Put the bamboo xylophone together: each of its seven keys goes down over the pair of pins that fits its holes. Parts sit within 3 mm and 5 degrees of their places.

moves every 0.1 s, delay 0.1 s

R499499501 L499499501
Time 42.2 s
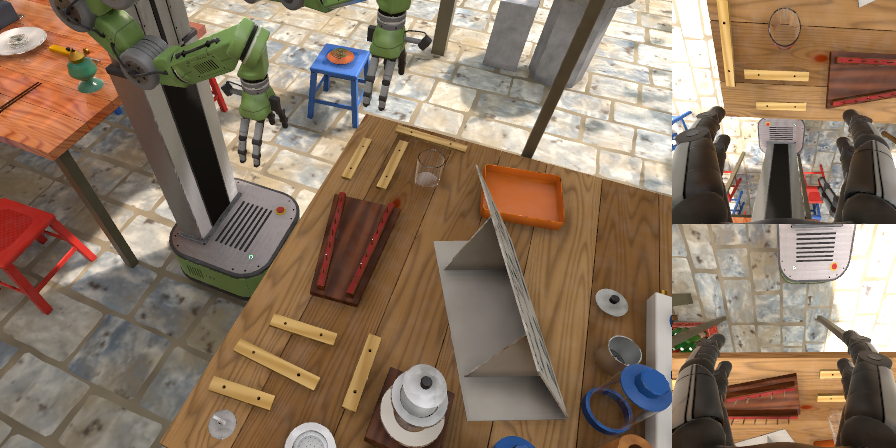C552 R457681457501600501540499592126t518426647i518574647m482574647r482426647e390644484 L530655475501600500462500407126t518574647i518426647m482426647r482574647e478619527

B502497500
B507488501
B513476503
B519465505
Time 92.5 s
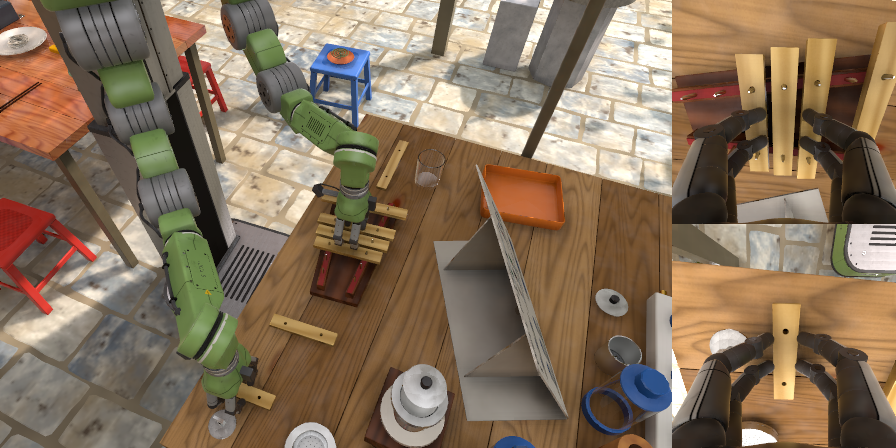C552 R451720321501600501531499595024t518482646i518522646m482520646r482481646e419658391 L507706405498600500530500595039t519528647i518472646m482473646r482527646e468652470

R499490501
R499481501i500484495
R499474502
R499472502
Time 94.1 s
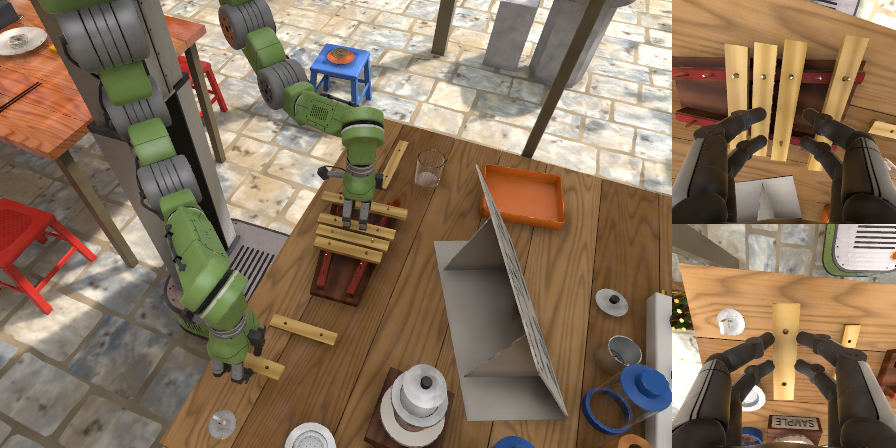C552 R458699330501600500531499595023t518483647i518521647m482520646r482481646e421652394 L512698415498600499514501599039t519528647i518472646m482472646r482528646e469653475

R540499552 L523498556501465500500
R540500552501498499500 L521500553501464500500
R539500551501498499500 L520500550501464500500
R539500551 L520501549501464501500
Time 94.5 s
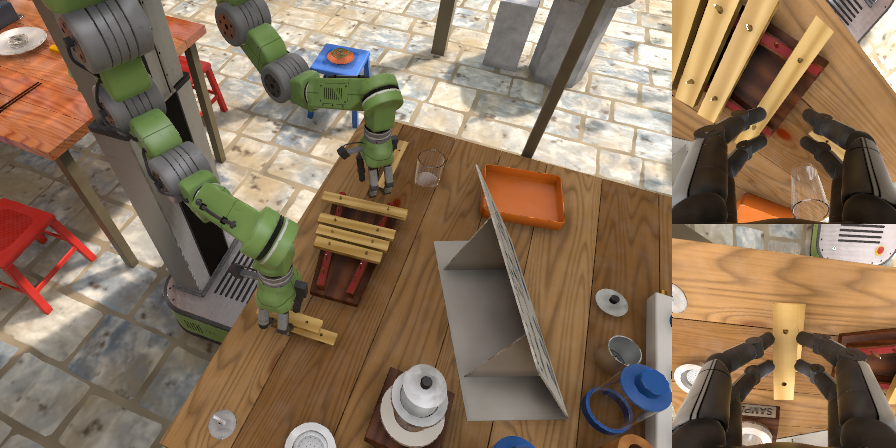C552 R476698352501600500528500596023t518483647i518521647m482520646r482481646e423654404 L522697437499600498464501593039t519528647i518472646m482472646r482528646e469657488

R540500551501498500500 L520502550501465501500e503502520
R540501550 L521504552501465500500e502502520
R534503544 L522507554501467500500e502504520
R526506535501499499500 L521511553501471500500
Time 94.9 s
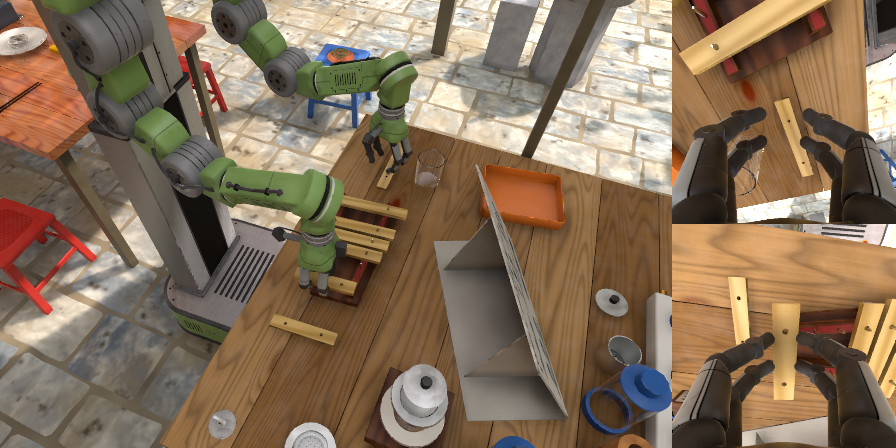C552 R493699372500600500526500596023t518483647i518521647m482520646r482481646e428655409 L532698458499600498422500563039t519528647i518472646m482472646r482528646e470659497

R517508522 L517516544501479500500
R508508511 L512519532501486499500
R502505504 L506518518501493499500
L502513507500497499500
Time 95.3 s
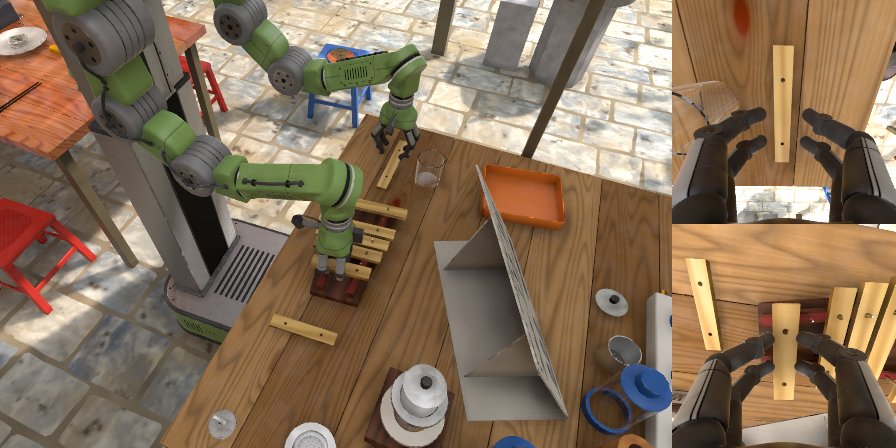C552 R500702381500600501526499597023t518483647i518521647m482520646r482481646e431657411 L539706475499600498408500538039t519528647i518472646m482472646r482528646e471663504

R499500500 L500506501
R499500500 L499502500
hold
hold
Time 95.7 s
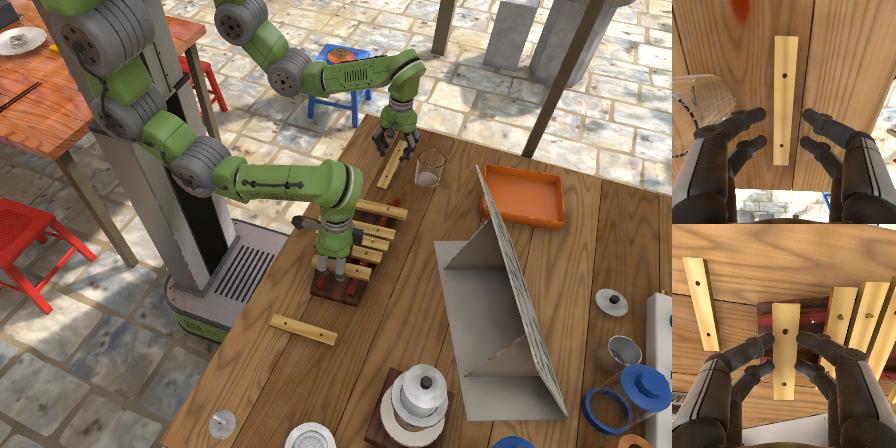C552 R500703381501600501526499597023t518483647i518521646m482520646r482481646e431658411 L540709475500600498407500537039t519528647i518472646m482472646r482528646e470664504

L499499501
hold
R499499499
R499500499
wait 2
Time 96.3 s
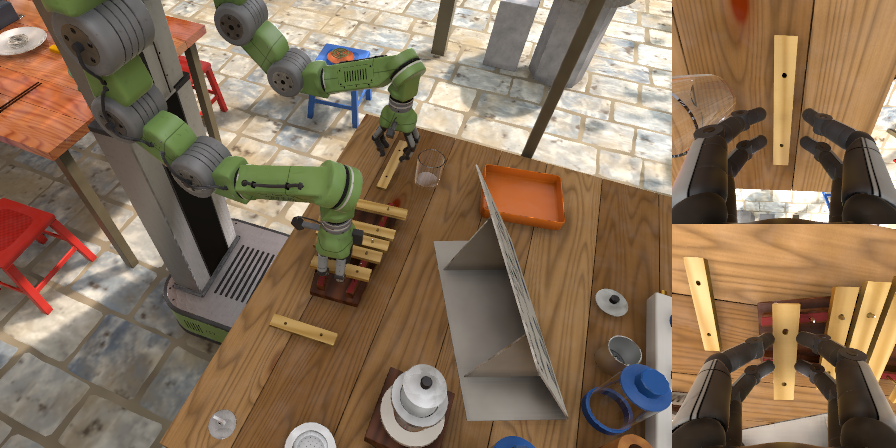C552 R500703380501600501526499597023t518483647i518521646m482520646r482481646e431658411 L540709476500600498407500537039t519528647i518472646m482472646r482528646e470664504

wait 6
L499500500
hold
L499499500
L499499500
hold
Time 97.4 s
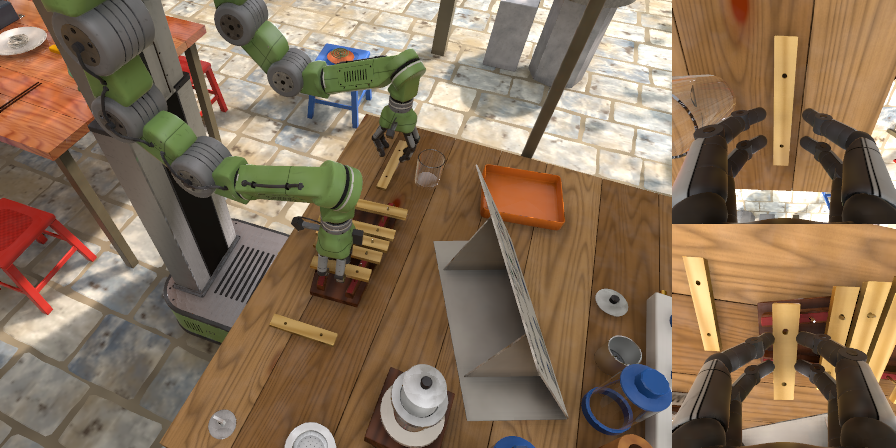C552 R500703380501600501526499597023t518483647i518521646m482520646r482481646e431658411 L540709475500600498407500537039t519528647i518472646m482472646r482528646e470664504

hold
R498500500 L499502501500501500500
R496500501 L500505501
R496501501 L500509501500501500500
R498501500t500512495m500485495r500514496 L499512501500501500500
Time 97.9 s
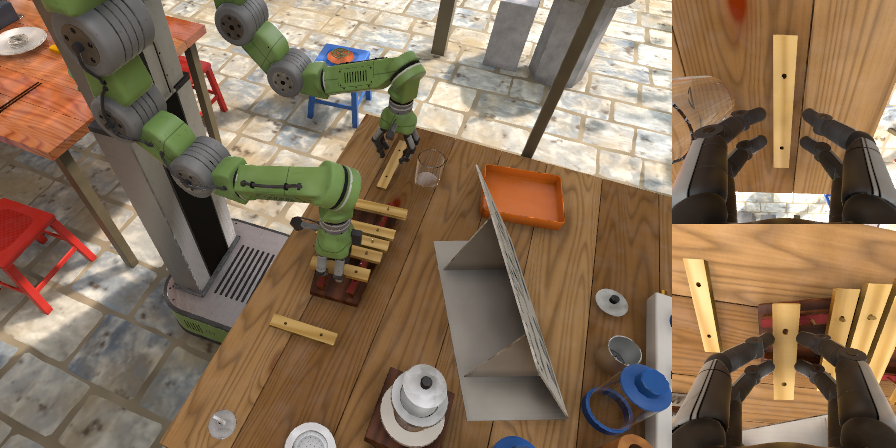C552 R499703380501600501526499597023t518483647i518521647m482520646r482481646e431658411 L540710475500600498408500538039t518528647i518472646m482472646r482528646e470665504

R499502500 L499514501
R499502500 L499514501
R499503501 L499512501
R499504501 L499511500
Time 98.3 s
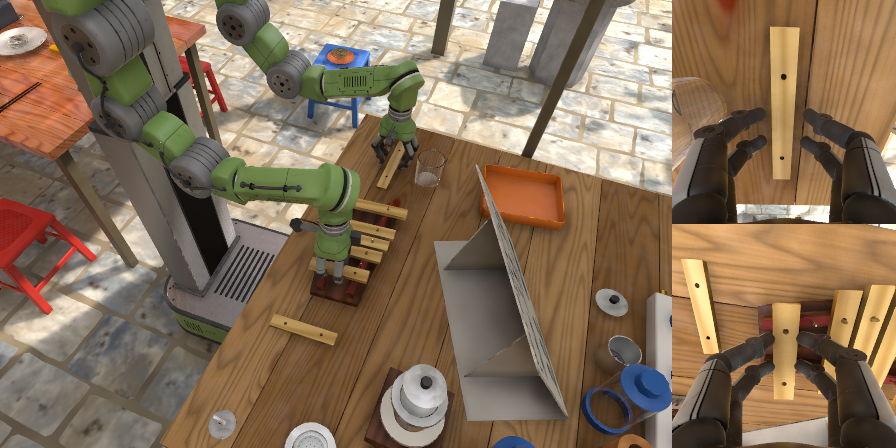C552 R499705380501600501526499597023t518483646i518522647m482520646r482481647e430658412 L540717476499600499408500539039t519528647i518472646m482472646r482528646e469666505

R499505501 L499508500
R499504500 L499506501
hold
hold
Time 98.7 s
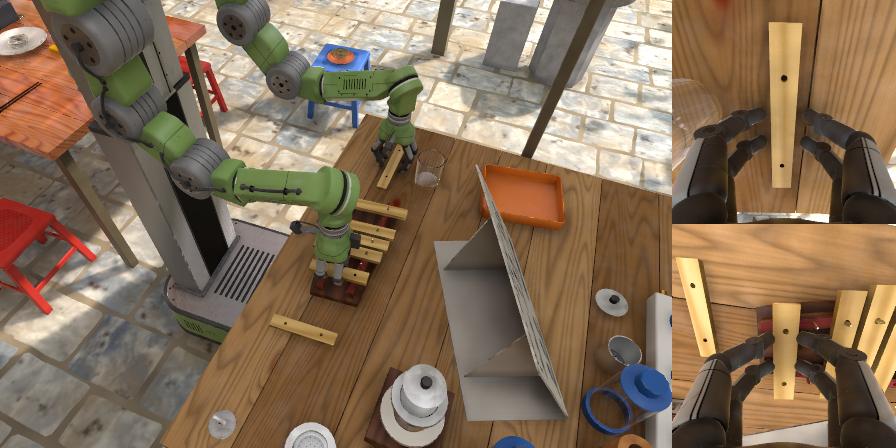C552 R498706380501600501526499597023t518483646i518522647m482520646r482481647e430659412 L540719476500600498408500539039t519528646i518473646m482472646r482528646e469667505

Li500499501r500500501
Lm500499501
Lt500501500
hold
R500501501 Lt500495500i500504500m500504500r500495500
R500504501 L499502501t500495500i500505500m500505500
R499505501
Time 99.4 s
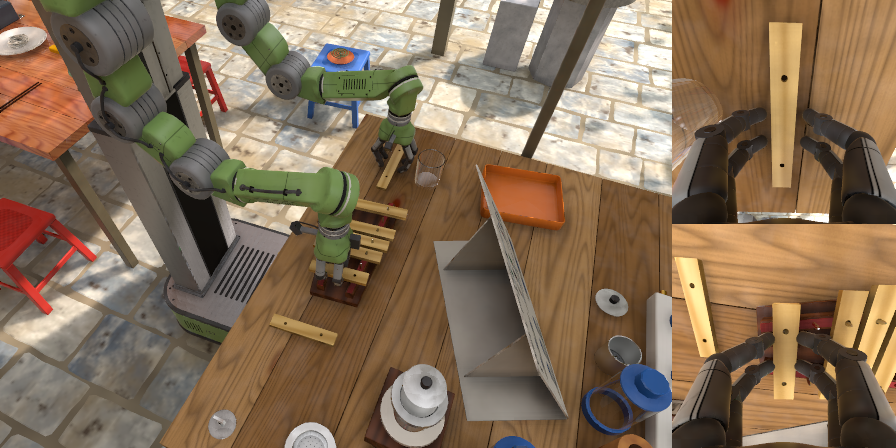C552 R498707380501600501526499597023t518483646i518522647m482520646r482481647e430659412 L540719475500600499408500539036t519526646i518473647m482473647r482528647e469667505

R499505500 Lt500495500i500505500m500505500r500495500
R499505500 Lt500495500i500505500m500505500r500495500
R499503501 Li500505500m500505500
R499501501 Li500505500m500505500r500495500
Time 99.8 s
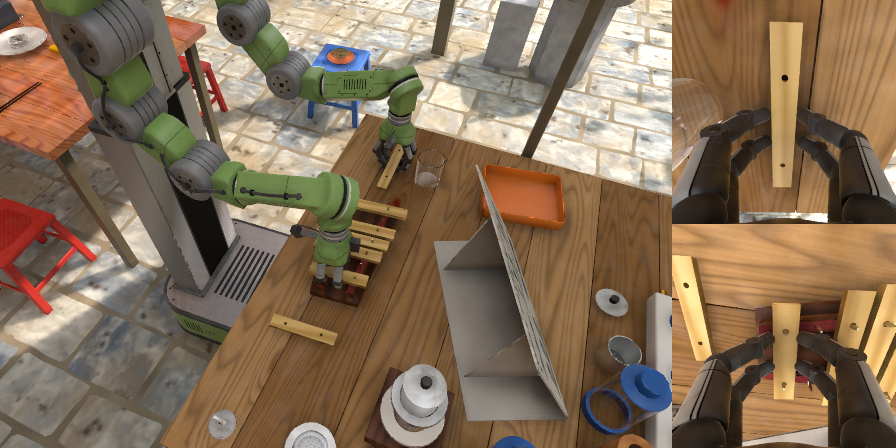C552 R498710380501600501526498597023t518483646i518522647m482520646r482481647e430660412 L540719475500600498408500539026t519520647i518478647m482478647r482523646e469667505

Lt500501500i500499500m500499500r500495500
Lt500499500i500501500m500501500r500499500
Lt500495498i500507498m500507498r500494498
Lt500491497i500513496m500513496r500489496
Rt500506498i500492498m500492498r500507498 L498501501t500489496i500517494m500517494r500485494
Rt499500500i500499500m500499500r500501500 L498499501r500486495
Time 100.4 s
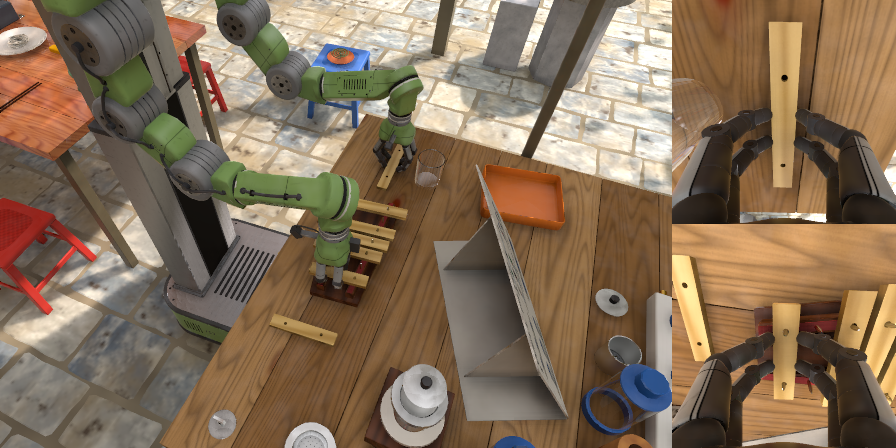C552 R498710380501600501526499597023t518483646i518522647m482520646r482481647e430661412 L540719475500600498408500539024t519519646i518480646m482480646r482520646e469667505

R499498500t500499500i500501500m500501500r500499500 L498495501i500515495m500515495
R499497500t500498500i500502500m500502500r500498500 L499488501
R499493500t500498500i500502500r500498500 L496475497500502500500
R499488500t500498500i500503500m500502500r500497500 L492461491500504500500
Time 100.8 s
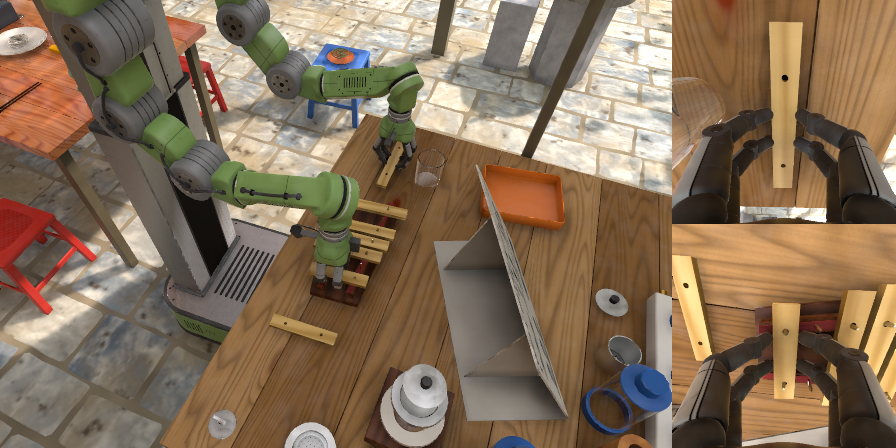C552 R498709380501600501526499597027t518481647i518524647m482522647r482479647e430661412 L540716476499600498408500539023t519519646i518480646m482481646r482520646e469667505

R496476495500501500500t500492500i500506500m500506500r500493500 L485457481500511500500
R490463486i500504500 L475466469500522500500
R482463473500502500500i500502500 L470479462501530501500
R474475458500504500500 L470490461501533501500
